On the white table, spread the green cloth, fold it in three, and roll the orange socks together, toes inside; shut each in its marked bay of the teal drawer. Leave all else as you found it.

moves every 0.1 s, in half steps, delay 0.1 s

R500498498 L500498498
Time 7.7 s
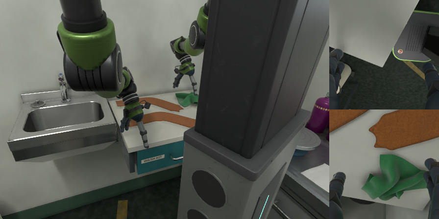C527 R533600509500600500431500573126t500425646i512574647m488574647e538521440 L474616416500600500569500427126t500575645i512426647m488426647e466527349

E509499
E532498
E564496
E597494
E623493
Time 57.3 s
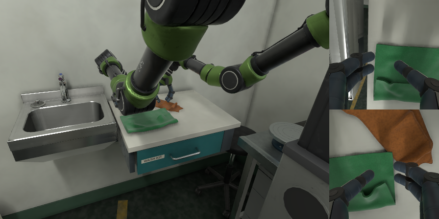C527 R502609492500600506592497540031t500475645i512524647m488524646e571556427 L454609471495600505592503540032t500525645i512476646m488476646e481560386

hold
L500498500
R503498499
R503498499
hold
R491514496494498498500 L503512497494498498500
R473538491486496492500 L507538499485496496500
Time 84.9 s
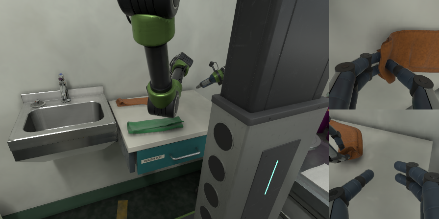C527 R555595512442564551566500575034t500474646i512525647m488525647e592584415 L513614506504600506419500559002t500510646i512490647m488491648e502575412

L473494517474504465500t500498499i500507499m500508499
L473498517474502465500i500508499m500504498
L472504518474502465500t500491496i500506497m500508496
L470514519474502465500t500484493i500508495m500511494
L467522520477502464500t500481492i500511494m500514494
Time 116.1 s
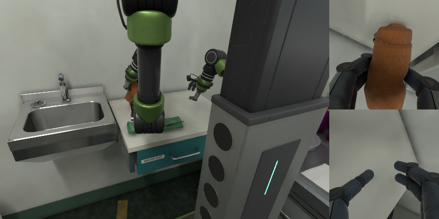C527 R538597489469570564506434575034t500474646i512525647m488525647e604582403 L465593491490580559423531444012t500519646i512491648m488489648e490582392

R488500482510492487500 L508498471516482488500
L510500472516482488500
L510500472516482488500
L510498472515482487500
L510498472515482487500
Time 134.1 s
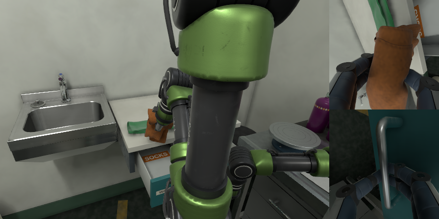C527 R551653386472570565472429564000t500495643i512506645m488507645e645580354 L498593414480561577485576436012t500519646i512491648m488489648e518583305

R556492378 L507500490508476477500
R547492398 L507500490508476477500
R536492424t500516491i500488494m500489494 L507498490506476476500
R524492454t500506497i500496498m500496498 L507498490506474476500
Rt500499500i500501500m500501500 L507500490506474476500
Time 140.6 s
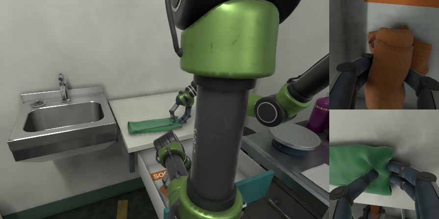C527 R520622460473596492591529529016t500481646i512514647m488515647e596572396 L514658387482598497590518540011t500519645i512491647m488490647e520583298

R495502496496500509500t500501500i500493499m500494500 L515502506488498529500t500496498i500500498m500500498
R495502496496500509500i500493499m500494500 L509498504t500514501i500481500m500481500
R495502496497500512500i500492499m500494499 L506498500t500526500i500469499m500472499
R498502495498500510500t500503499m500494499 Lt500527500i500469499m500471499
R498502495497500507500i500493499m500494499 L504496500t500523499m500479499
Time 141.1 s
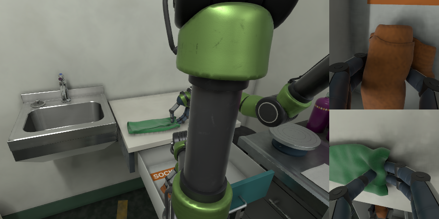C527 R520623460466594489589535528013t500479647i512508647m488509647e597572396 L516659388464593489584538538026t500524645i512481648m488481647e517583303

R502500496m500494500 Lt500519499i500491499m500490499
R514496502t500504499i500497499m500494500 L504500500t500516499i500498500
R526494506t500506498i500495498m500498499
R524494506t500510497i500492497m500495497 L504502500t500511500
Rt500515495i500489495m500492495 L504502500
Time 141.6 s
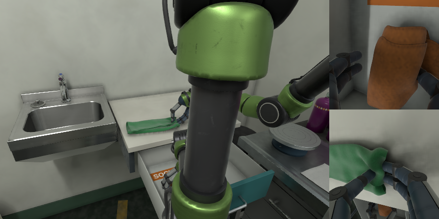C527 R520622460462592488588540527011t500477647i512505648m488505648e598572396 L516658389464593490584537539074t500547644i512456647m488456646e517583303

Rt500515495i500488495m500491496 L504500500t500507501
L504500500t500505501
Ri500489495 Lt500504501
Rm500494497 L504500500t500502501
L504500500t500502500
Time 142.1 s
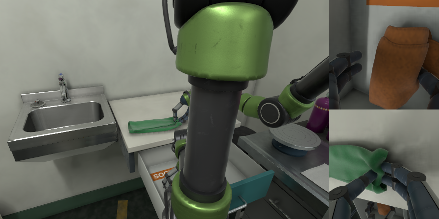C527 R523622461462592488588540527005t500481646i512503648m488502646e599572396 L517657389464593490584537539077t500550645i512456647m488456646e517583303

L504500500t500501500
L504500500t500501500
L504498500t500501500
L504498500t500499500
L504496502
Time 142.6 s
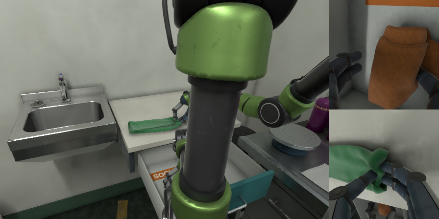C527 R523622461462592488588540527005t500481646i512503648m488502646e599572396 L518657389464593489584537539076t500549646i512456647m488456646e517583303

L504496502t500499500
L502488501501500498500t500499500
L497450497506500485500t500498500
L492406494511502474500t500498500
L490372493514502467500t500498500
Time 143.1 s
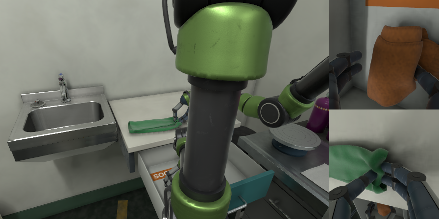C527 R523622461462592488588540527005t500481646i512503648m488502646e599572396 L518654389466593490585535539074t500547646i512456647m488456646e517583303

L493362495513502469500
L497358497512502471500
L497360501511502474500
L487372510510502476500
L474386521509502480500
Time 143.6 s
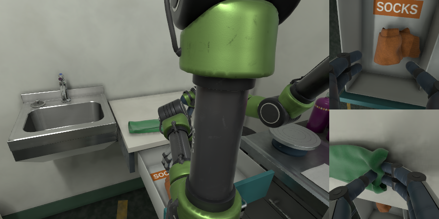C527 R523622461462592488588540527005t500481646i512503648m488502646e599572396 L517626389488599501591511540072t500545646i512456647m488456646e520582297

L451412540506500485500
L430434557
L412452574
L402464582
L398470587
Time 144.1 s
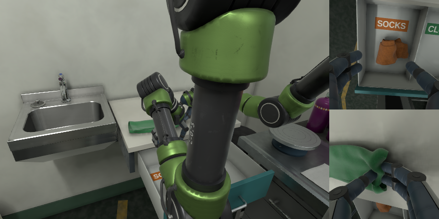C527 R523622461462592488588539527005t500481646i512503648m488501646e599572396 L507607399498600505592499540072t500545646i512456647m488456646e518584313

L399476590503498503500
L406484595504500502500
L413494602502502501500
L416500610498508499500
L421504614494512500500
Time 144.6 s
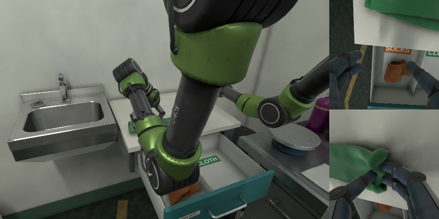C527 R523622461462592488588539527005t500481646i512503648m488501646e599572396 L485603419498600506592499540072t500545646i512456647m488456646e506580337

L422506617492516499500
L429506611492516499500
L450504577494512500500
hold
hold
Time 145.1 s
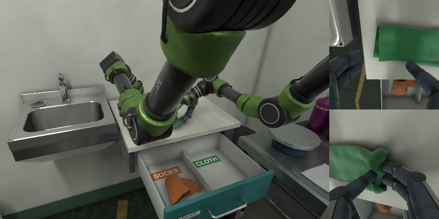C527 R523622461462592488588539527005t500481646i512503648m488501646e599573395 L470605441500600500595500531072t500545646i512456647m488456646e492566362

hold
hold
hold
L500506500501500498500t500494500i500506500m500506500
L498512499502502494500t500488500i500512500m500512500
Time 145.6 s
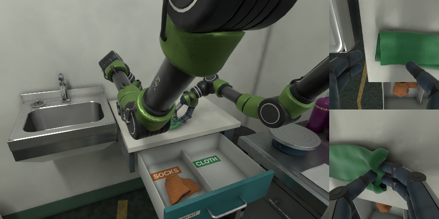C527 R523622461462592488588539527005t500481646i512503648m488501646e599573395 L468605444500600499595500530072t500545646i512456647m488456646e491564363

L497516497503502493500t500488500i500512500m500512501
L495518496503502493500t500488500i500512500m500512500
L497518497503502493500t500492500
L497520497503502493500t500496499i500504499m500503499
L497518497503502493500t500497500i500504500m500503500
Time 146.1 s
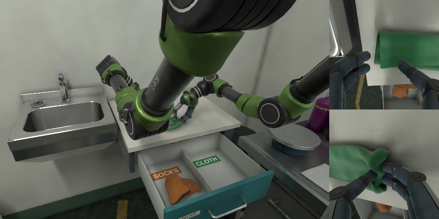C527 R523622461462592488588539527005t500481646i512503648m488501646e599573395 L468609444505600501596495529042t500530646i512471647m488470647e490564363

L497518497501502492500t500498500i500502500m500501500
L497518497502502490500t500494499i500504499m500504500
L497518497503502493500t500499500i500501500m500501500
L497520497503502493500t500495499i500504499m500504499
L497520497503502493500t500500501i500501500m500502500
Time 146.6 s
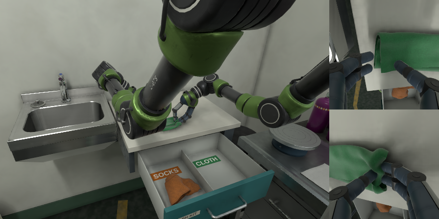C527 R523622461462592488588539527005t500481646i512503648m488501646e599573395 L467612443510599502596489527034t500525645i512475646m488474646e488564362

L497524497503502493500t500497500i500502500m500502500
L497528497502500494500t500501501i500500501
L499538497502500496500t500501500
L501540498502500496500t500496500i500503500m500503500
L503530499500500494500t500495500i500505500m500504501
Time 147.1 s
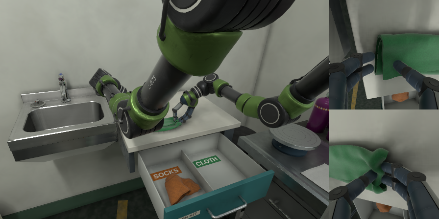C527 R523622461462592488588539527005t500481646i512503648m488501646e599573395 L466619443516599504595484526031t500524646i512476647m488476646e487563363

L503514499503500493500t500495500i500506500
L503504499504500491500t500495500i500505500m500504500
L505504498504500491500t500494500i500505500m500505500
L505502498502500490500i500506500m500505500
L505502498502500490500t500494499m500505500
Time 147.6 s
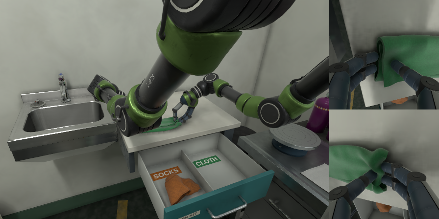C527 R523622461462592488588540527005t500481646i512503648m488501646e599573395 L467623443522597506594478525020t500519646i512483647m488481646e485562363

L505502498503500488500t500498499i500506500m500505500
L507502499503500488500i500506499m500505500
L507502499502500490500i500506500m500505500
L507502499502500490500i500506500m500505500
L507500499502500490500i500506500m500505500
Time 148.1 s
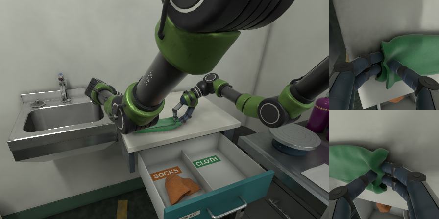C527 R523622461462592488588539527005t500481646i512503648m488501646e599573395 L468623444529595508592470525011t500517646i512489647m488488647e483561364

L507500499503500488500i500507499m500505500
L507500499503500488500i500507499m500506500
L504500500504500491500t500499500i500507499m500506499
L504500500502500494500t500499500m500507499
Lt500498499i500502499m500503499
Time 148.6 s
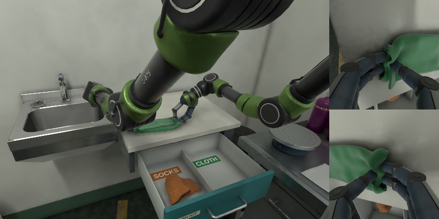C527 R523622461462592488588539527005t500481646i512503648m488501646e599573395 L469623444536593510589462524007t500518646i512495647m488493648e481559365

L503498499t500493497i500505497m500506497
Lt500488496i500508496m500508496
Lt500487495i500510495m500510495
Li500509496
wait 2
R512464488505502489500 L517462496497502512500
R524430475508506477500 L531426494494502524500
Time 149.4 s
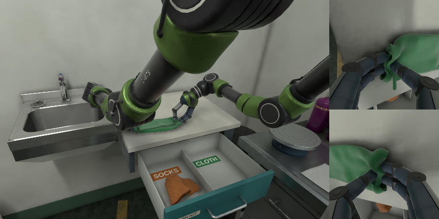C527 R523622461462592488588539527005t500481646i512503648m488501646e599573395 L469623444538592510589461524002t500516645i512498647m488495647e481559365

R539408460510510467500 L551404491495504533500
R550412448508516466500 L565408486497504533500
R562430435504520469500 L575426486504506532500
R574452427503526473500 L579448488509510530500
R582468420502528475500 L583466489512514527500
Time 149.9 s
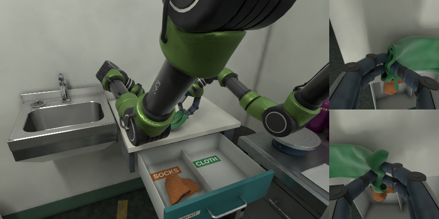C527 R530608454479598495595522523004t500481646i512503648m488501646e601577387 L477608443520598507595478523002t500516645i512498647m488495647e492568359

R585474417501530477500 L587474489515518526500
R584478414501532477500 L590480488516520524500
R582484413500532478500 L592484489517524522500
R579492416500532480500 L594490488517528522500
R574496416498532484500 L596496489517532522500
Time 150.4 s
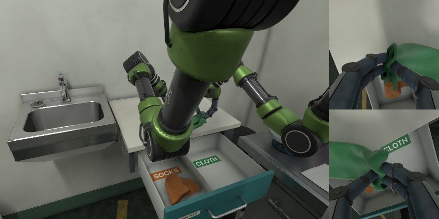C527 R549601436497600500600503499004t500481645i512503647m488501645e610582370 L496601441500598517600498508002t500515644i512497647m488496647e505574352

R571502419497534486500 L598502489516536520500t500490497
R569504419497534486500 L598504489514538519500
R567510418497534486500 L598508489513540521500
R565514419497534486500 L596514489510540522500
R556518428497530488500 L586516491509536519500
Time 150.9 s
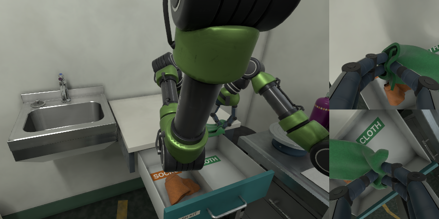C527 R565601418508600498596492475003t500482645i512503647m488501645e622584352 L517601439491595530597515483001t500515645i512497647m488496647e514578346

R544518443496524490500 L571518491506532516500
R534520456495518491500 L560518493503528512500
R530520460497516492500 L555520493502526512500
R527522462496516494500 L553522492500524511500
R526526463496518494500 L553526492500524511500
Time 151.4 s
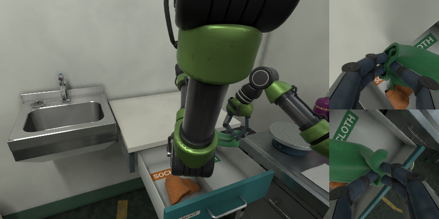C527 R575606406515599493589484458002t500482645i512502647m488501645e632582340 L533605438487592536588527461001t500515645i512497647m488496646e520579343

R525528463496516494500 L554528490500526511500
R525530463497516492500 L554530490500526511500
R524530464496514494500 L551530493497526512500
R521534470495512496500 L546534493495526511500
R520536474494510500500 L542536494495526511500
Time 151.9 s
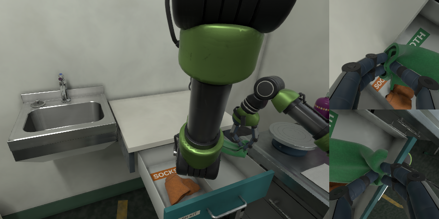C527 R580612398518598488583478448002t500482645i512502647m488501645e639579333 L544612436486591538577534446001t500515645i512497647m488496646e523578343

R517538475494510500500 L539538495495526511500
R515556476494508498500 L534556497488524512500
R513586479493506495500 L529582499475522513500
R507612488494504493500 L518608503473518512500
R503626497496502494500 L508622506476514510500
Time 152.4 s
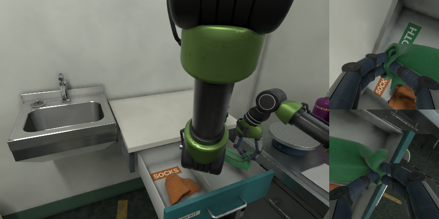C527 R584623393519597482579474444002t500482645i512501647m488501645e643576328 L553623436485593533562535430001t500515645i512497647m488496646e527577347

R498624504498502495500 L500622506
R494614508500502496500 L494612508497504503500
R492598514502502496500 L493598512
R490586518502502496500 L491586516502502501500
R491562516 L492560514
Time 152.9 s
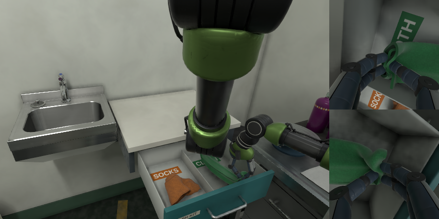C527 R584648394523595479576469443002t500482645i512501647m488501645e641578331 L553648438482595524556530423001t500515645i512497647m488497646e530572356

R494534508 L494532508
hold
hold
hold
hold
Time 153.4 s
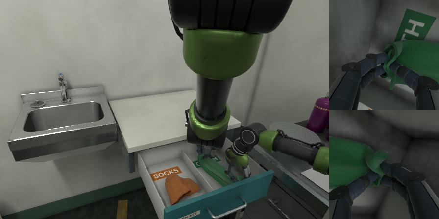C527 R583656396524595480576469443002t500482645i512502647m488501645e639579334 L552656440482595525555531423001t500515645i512497647m488497646e531569361

hold
hold
R500500500 L498498499
R498500499 L497498501
hold
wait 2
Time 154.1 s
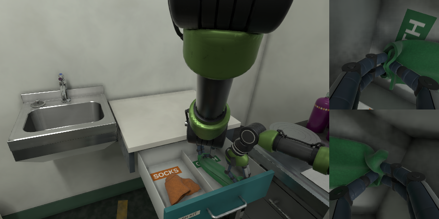C527 R583656397524595480576469443002t500482645i512501647m488501645e638579334 L552656440482595525555531423001t500515645i512497647m488497646e531569361

hold
R501498498t500509497i500495497m500499499 Lt500493497i500505496m500504497
Rt500502498i500507499m500509500 L499498497t500500499i500494499m500493500
Rt500496500i500518500m500518501 Lt500506501i500484500m500484501
Rt500494500i500519500m500519501 Lt500508501i500482500m500483501
Rt500494501i500517500 Lt500509501i500485500m500486500
Rt500497501i500508500 Lt500504501i500492500m500493500
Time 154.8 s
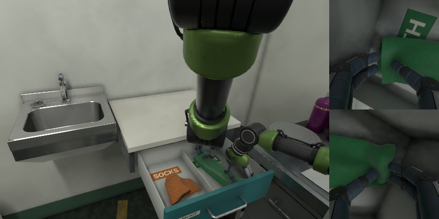C527 R583656397524595480576469443018t500480645i512515647m488515646e638579334 L552656440482595525555531423018t500519645i512485647m488484647e531569361

Ri500502500 Lt500501500i500498500
hold
R499498497
R499496497 L501496498
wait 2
L499496497
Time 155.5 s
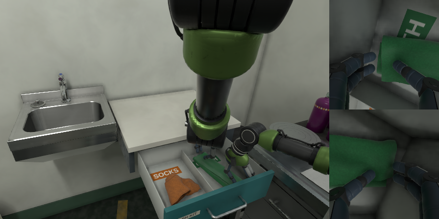C527 R583656396524595480576469443028t500476646i512522646m488522646e639579334 L552656440482595525555531423028t500523645i512478646m488478647e531569361

R500496500
L499496497
R499494497 L499494497
R501472492501500503500 L505472489498500499500
R504438484502500505500 L509438478496500498500
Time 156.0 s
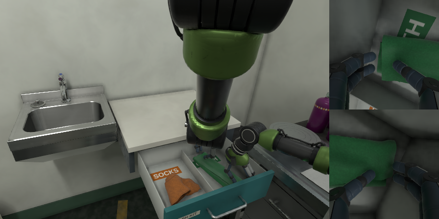C527 R583655397524595480576469443028t500476646i512522646m488522646e638579334 L552655440482595525555531423028t500523645i512478646m488478647e531569361

R508410482506498507500 L512408472493498495500i500499500
R508396482508498508500 L507388479494496493500
R509390484508498506500 L502376490501490492500i500491501
R511388489508498506500 L494380493509482489500i500489501
R511388494508498506500 L491386492517476485500i500494501
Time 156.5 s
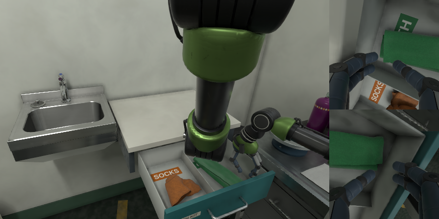C527 R584638394519597484578475442028t500476646i512522646m488521646e644576328 L554638435484596523558528423026t500523645i512482646m488478647e529573354

R511388494509496508500 L489388491523474482500
R508414492 L491412490520478484500i500501500
R505450493 L497448492
hold
R500496500500500500500
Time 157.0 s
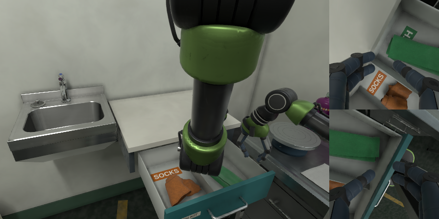C527 R586618393515598490580482443028t500476646i512522646m488522646e647573323 L552618434490594533572529437029t500523645i512477647m488478647e526578345

Li500501500
hold
L499498497
hold
R500498496
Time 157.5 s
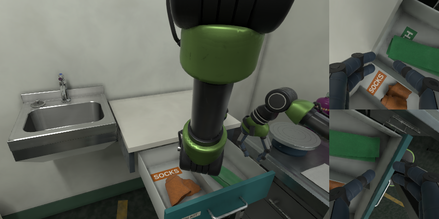C527 R586617393514598490580482443028t500476646i512522646m488522646e647573323 L553617435490594533572529437028t500523645i512478647m488478647e526578345

L499498497
hold
L500498496
hold
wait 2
R509492515507488505500 L471500462508502501500t500495500i500505500m500505500
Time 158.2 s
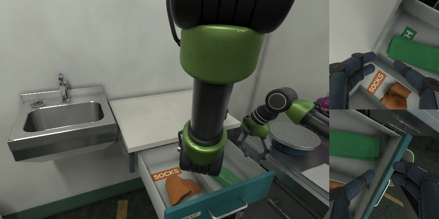C527 R586617393515598490580482443028t500476646i512522646m488522646e647573323 L552617434490594533572529437028t500523645i512478647m488478647e525578345

R518484534511476509500 L441502423516502504500
R526478546517468511500 L419504394518504508500t500495500i500505500m500505500
R525474548519466512500 L414504385518506510500t500495500i500505500m500505500
R526476550519466512500 L413506387514508513500t500495500i500505500m500505500
R528476553519466510500 L413512392510508513500t500495500i500505500m500505500
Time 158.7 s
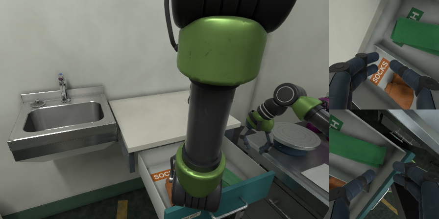C527 R590614400509600499589491455028t500476646i512522646m488522646e640573317 L541618420488590542569538439017t500517645i512483647m488483647e520583325

R527476555516466503500 L415524399503510512500t500495500i500505500m500506500
R527476555513468495500 L416538406499510508500t500495500i500505500m500505500
R527476555505466493500 L418558416492510503500t500495500i500505500m500506500
R526478552498464495500 L422574423487510499500t500495500i500505500m500506500
R519484538496474498500 L426586429484510496500t500495500i500505500m500505500
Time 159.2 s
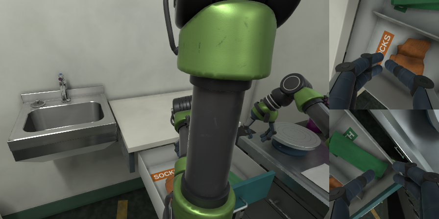C527 R595609412506599512598497478028t500476646i512522646m488522646e627576320 L523624398486588545562544435002t500510645i512491647m488491647e517583300

L431592436483510495500t500497499i500503499m500503499
R504496506498496499500 L451590456483508495500t500493497i500506497m500506497
L472584473482508497500t500490495i500509496m500509496
L489582491480506496500t500493497i500506498m500506498
L500578500479506493500t500499500i500501500m500502500
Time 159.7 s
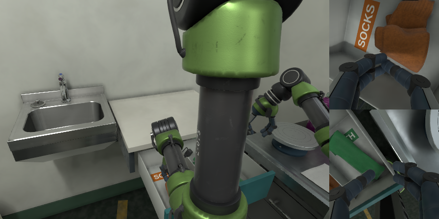C527 R598607417505599510599496490028t500476646i512522646m488522646e623580328 L510645386493594534558532425000t500504644i512496646m488497646e521582296

L515558506484506491500i500501500
L529532512491504490500
L541508515500504489500t500494497i500505498m500505497
L547496518503504488500t500490495i500508496m500508496
L551492519505504489500
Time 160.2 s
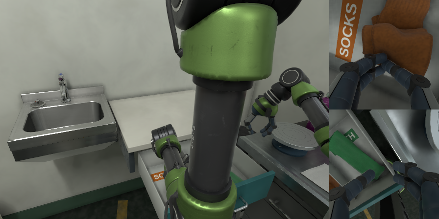C527 R598607417506599510599495490028t500476646i512522646m488522646e623580329 L515654388501596527557522421000t500504645i512496646m488497646e519583303

L550492521505502489500i500507497
L550494521505502489500
L552498522505502489500
L552500520504502491500
L552500520504504491500
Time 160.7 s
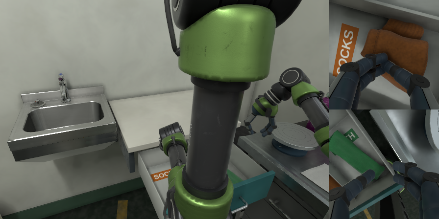C527 R598607417506599510599495490028t500476646i512522646m488522646e623580329 L524653393508595529557520420000t500503644i512497646m488497646e518583306

L552500522504502491500
L548496520503502493500
L534474512
L516448504
L506428496503500503500
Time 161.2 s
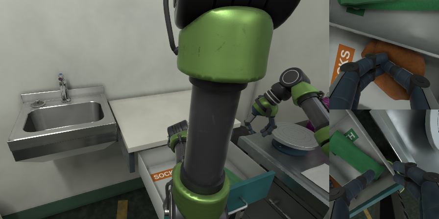C527 R598607417506599510599495490028t500476646i512522646m488522646e623580329 L535652397513594531557518420000t500503644i512497646m488497646e518584309

L505420489505500509500
L514412478513502516500
L522406468520504524500
L530402460525504528500
L530406460527504529500t500493497i500506498m500506498
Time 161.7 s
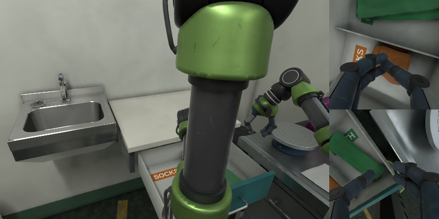C527 R598607417506599510599495490028t500476646i512522646m488522646e623580329 L537635395506593537554528421000t500503644i512497646m488497646e517583302

L521432472519502521500
Lt500496498i500504498m500504498
Lt500500501i500501500m500501500
hold
Lt500499500i500500499m500501500
